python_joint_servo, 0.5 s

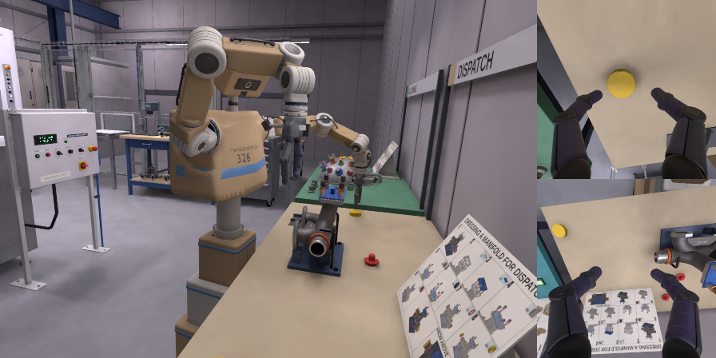R joints 151 29 -136 97 -78 48 51, 375 -318 354, 0 0 -100, 0 100 0, 73, tips 0 -45 146, 0 44 147. L joints 102 43 -142 54 -55 33 -163, 445 525 72, 1 -4 -100, -1 -100 4, 72, tips 0 45 146, 0 -44 146. Torso joints 562. Base. Camera 640 -1095 523, -38 90 -22, 92 40 4
right.servo_j([2.635, 0.513, -2.368, 1.689, -1.354, 0.843, 0.896])
right.gripper.move(0.073)
right.move_thumb(0.000, -0.045, 0.146)
right.move_index(0.000, 0.044, 0.147)
left.servo_j([1.781, 0.758, -2.475, 0.950, -0.961, 0.573, -2.847])
left.gripper.move(0.072)
left.move_thumb(0.000, 0.045, 0.146)
left.move_index(0.000, -0.044, 0.146)
torso.move(0.562)
base.move(0.000, 0.000, 0.000)

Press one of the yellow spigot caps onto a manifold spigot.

right.servo_j([2.634, 0.513, -2.368, 1.688, -1.353, 0.843, 0.895])
right.move_thumb(0.000, -0.046, 0.146)
left.servo_j([1.786, 0.765, -2.485, 0.966, -0.971, 0.535, -2.840])
left.gripper.move(0.071)
